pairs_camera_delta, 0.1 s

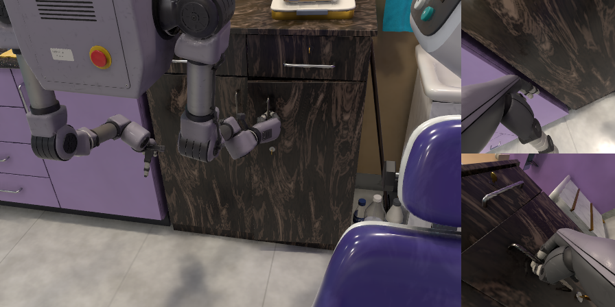R 129 -136 1574, 0 -48 88, 100 -6 -3, 0, tips 14 45 122, 21 51 124, 5 48 122, -12 43 56, -28 40 51. L -297 36 1641, -8 78 62, -5 61 -79, 96, tips 15 12 123, 26 -105 124, 5 -106 125, -16 -106 122, -40 -102 103. Base. Camera 1468, -6 -83 -56

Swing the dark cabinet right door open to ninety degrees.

R: position x=+3 y=+2 z=-4 rotation rx=+0.1 ry=+0.1 rz=-0.1 thumb thumb_x=+7 thumb_y=+33 thumb_z=-21 index index_x=-2 index_y=-18 index_z=-10 middle middle_x=+0 middle_y=-12 middle_z=-9 ring ring_x=+0 ring_y=+0 ring_z=+0 little little_x=+0 little_y=+0 little_z=+0 | L: position x=+1 y=+0 z=+0 | base forward=+0 left=+0 turn_left=+0.0
